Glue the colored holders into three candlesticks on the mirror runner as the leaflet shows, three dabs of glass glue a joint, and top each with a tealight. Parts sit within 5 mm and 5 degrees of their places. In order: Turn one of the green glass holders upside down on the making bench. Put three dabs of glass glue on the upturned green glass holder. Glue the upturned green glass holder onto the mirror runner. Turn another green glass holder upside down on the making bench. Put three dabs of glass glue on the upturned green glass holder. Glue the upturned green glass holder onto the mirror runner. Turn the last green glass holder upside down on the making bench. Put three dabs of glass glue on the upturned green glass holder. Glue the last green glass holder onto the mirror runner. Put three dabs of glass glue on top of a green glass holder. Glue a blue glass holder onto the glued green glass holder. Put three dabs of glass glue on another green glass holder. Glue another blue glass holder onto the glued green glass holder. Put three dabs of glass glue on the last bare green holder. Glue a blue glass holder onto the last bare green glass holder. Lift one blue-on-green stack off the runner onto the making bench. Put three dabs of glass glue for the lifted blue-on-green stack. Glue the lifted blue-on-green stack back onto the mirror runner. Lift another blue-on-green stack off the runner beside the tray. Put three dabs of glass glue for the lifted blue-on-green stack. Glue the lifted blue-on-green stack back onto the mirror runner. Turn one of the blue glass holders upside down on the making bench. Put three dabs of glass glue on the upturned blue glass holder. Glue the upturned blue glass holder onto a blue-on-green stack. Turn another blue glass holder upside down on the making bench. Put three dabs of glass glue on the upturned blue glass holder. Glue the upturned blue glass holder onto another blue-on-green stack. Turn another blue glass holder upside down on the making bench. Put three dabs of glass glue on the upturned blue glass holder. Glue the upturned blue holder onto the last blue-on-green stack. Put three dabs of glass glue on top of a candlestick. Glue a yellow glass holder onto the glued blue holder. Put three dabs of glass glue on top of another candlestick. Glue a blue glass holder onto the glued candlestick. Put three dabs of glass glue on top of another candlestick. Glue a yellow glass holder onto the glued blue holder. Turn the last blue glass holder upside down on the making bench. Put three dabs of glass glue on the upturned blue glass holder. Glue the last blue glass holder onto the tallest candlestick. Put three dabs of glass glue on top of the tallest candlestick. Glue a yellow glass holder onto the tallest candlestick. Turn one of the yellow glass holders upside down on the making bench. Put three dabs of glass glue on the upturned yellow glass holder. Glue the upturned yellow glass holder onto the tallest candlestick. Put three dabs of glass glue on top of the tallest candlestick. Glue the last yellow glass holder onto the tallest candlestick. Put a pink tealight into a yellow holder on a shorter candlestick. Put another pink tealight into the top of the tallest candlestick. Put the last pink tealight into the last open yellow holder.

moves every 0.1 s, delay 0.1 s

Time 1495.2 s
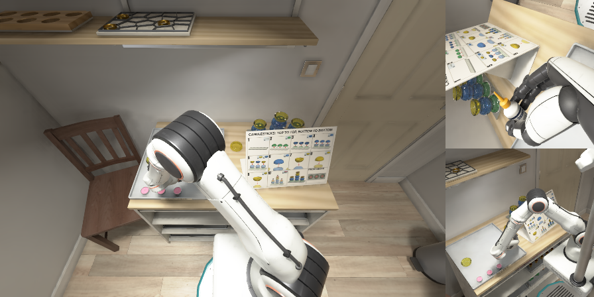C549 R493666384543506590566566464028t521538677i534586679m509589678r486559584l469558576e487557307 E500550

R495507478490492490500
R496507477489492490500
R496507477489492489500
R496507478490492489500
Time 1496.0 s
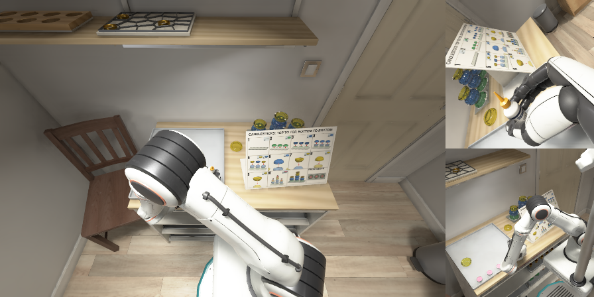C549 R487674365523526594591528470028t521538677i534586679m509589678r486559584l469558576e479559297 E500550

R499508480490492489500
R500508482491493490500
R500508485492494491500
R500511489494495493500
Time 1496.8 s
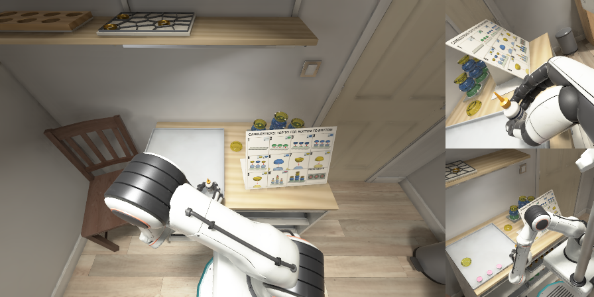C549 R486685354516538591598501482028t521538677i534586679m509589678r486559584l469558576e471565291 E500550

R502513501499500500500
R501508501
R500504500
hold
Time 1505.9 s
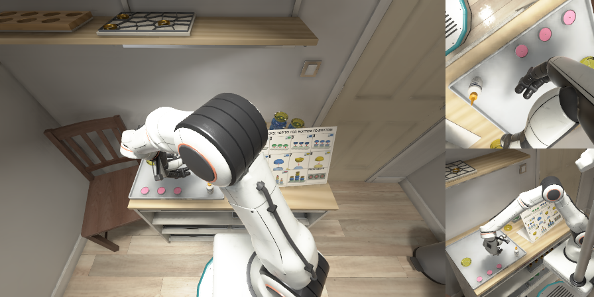C549 R466664370577551539444583502086t521513676i534620678m509621678r486557594l469556584e501542298 E500550

R506500516506510504500
R508500520507513505500
R510500523507514506500
R511500524508514506500
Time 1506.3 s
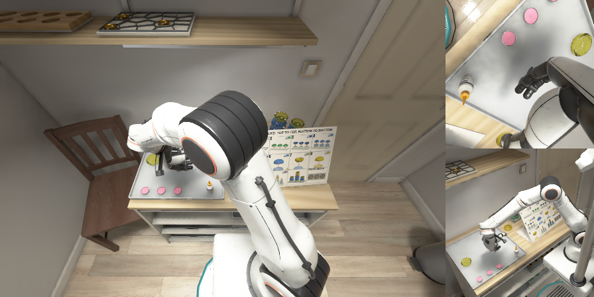C549 R469665377579553530440578519086t521513676i534620678m509621678r486557594l469556584e501543301 E500550

R512501525508515506500
R513502525508515506500
R514503525508514506500
R516503525509514506500
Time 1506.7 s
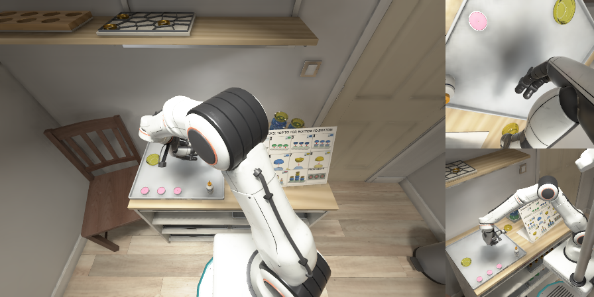C549 R474666388580558517441569542086t521513676i534620678m509621678r486557594l469556584e503545306 E500550

R517503523509514506500
R517503523509514506500
R517504522508514506500
R518503521508514505500
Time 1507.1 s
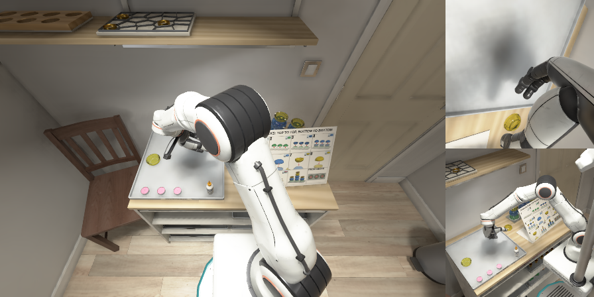C549 R481668398577564506447558562086t521513676i534620678m509621678r486557594l469556584e505547310 E500550

R519503521508514505500
R519504520508514506500
R519504520509514506500
R519504519509514506500
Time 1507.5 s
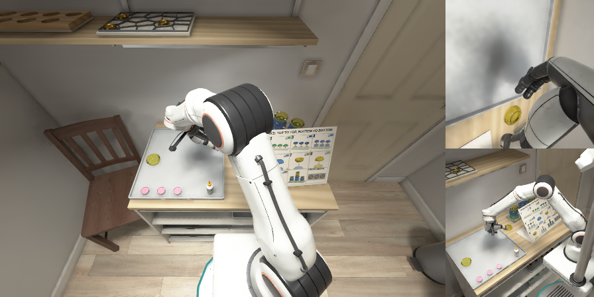C549 R489671407571570496459546579086t521513676i534620678m509621678r486557594l469556584e507549315 E500550

R519505518508514506500
R520505515508514506500
R519504514508514506500
R519504513508514507500
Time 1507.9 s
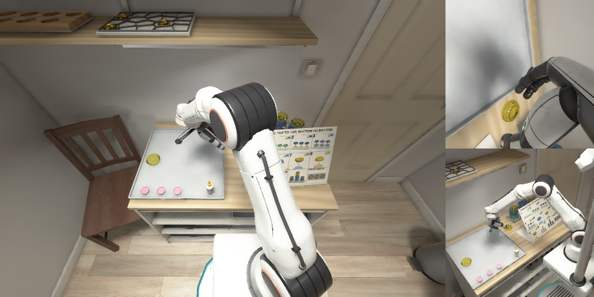C549 R496674414563577490475532591086t521513676i534620678m509621678r486557594l469556584e510550319 E500550

R520504512508514507500
R520504510508514507500
R519504510508515507500
R517503509508514507500
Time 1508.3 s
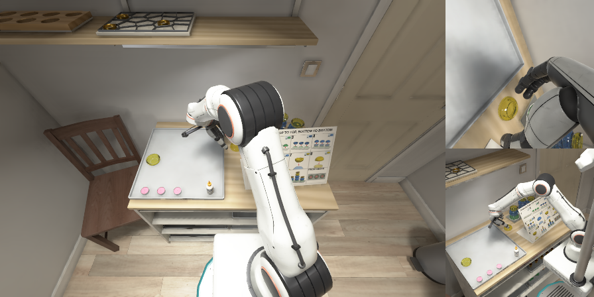C549 R504676420551585486494520598086t521513676i534620678m509621678r486557594l469556584e513551322 E500550

R515503508507513507500
R515502507507514507500
R516502507507515507500
R515501506508514508500
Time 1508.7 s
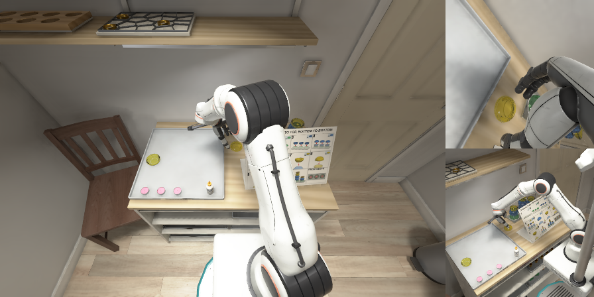C549 R510678423538592486514510599086t521513676i534620678m509621678r486557594l469556584e516551323 E500550

R514500505507514508500
R514499505507514508500
R513499504507514508500
R513499503507514508500
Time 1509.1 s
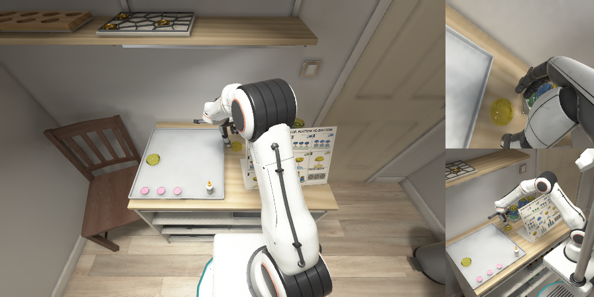C549 R515679426523597489534503594086t521513676i534620678m509621678r486557594l469556584e520551324 E500550

R513498503507514508500
R513498503507514508500
R511499503507513508500
R510502502506512507500
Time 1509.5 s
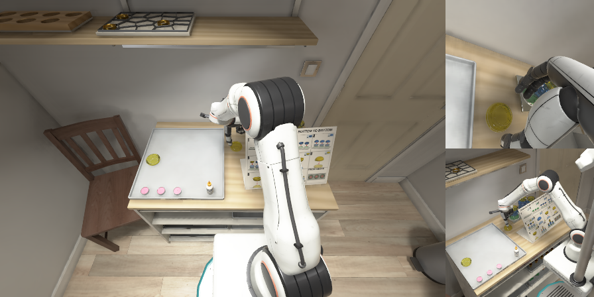C549 R519679428509600496554499584086t521513676i534620678m509621678r486557594l469556584e522549324 E500550

R509505501504510505500
R506512501503506503500
R503517500502503502500
R502517499
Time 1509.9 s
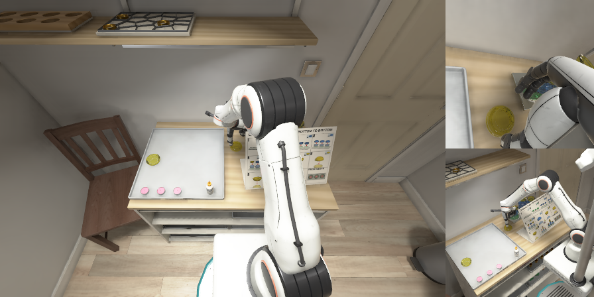C549 R521683430501600501564498577086t521513676i534620678m509621678r486557594l469556584e524550325 E500550

R502515499
R501510499
R500506499
hold
